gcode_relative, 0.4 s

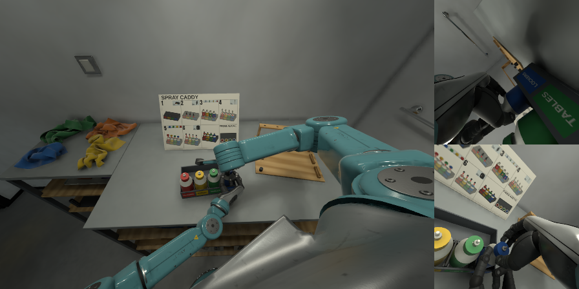R 383 -269 136, 0 0 -100, 64 -77 1, 29, tips 13 24 124, 24 68 126, 6 67 125. L 379 -270 99, 91 -40 -7, 40 92 -1, 17, tips 8 -25 123, 14 -69 125, 6 -45 63. Base. Head -32 45. Camera 114 -42 616, 60 -38 -70, -54 -84 0

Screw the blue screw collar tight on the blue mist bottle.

T1 G91 G1 X0.1 Y-1.0 Z1.2 A0.1 B0.1 C32.4 S43.3
T1 M100 (thumb) 0.9 -6.5 0.0
T1 M100 (index) 0.0 7.6 0.1
T1 M100 (middle) 0.0 8.0 1.1
T2 G91 G1 X0.0 Y0.0 Z0.0 A0.0 B0.0 C0.0 S2.3
T2 M100 (thumb) 0.1 1.4 0.9
T2 M100 (index) 0.0 -0.8 1.0
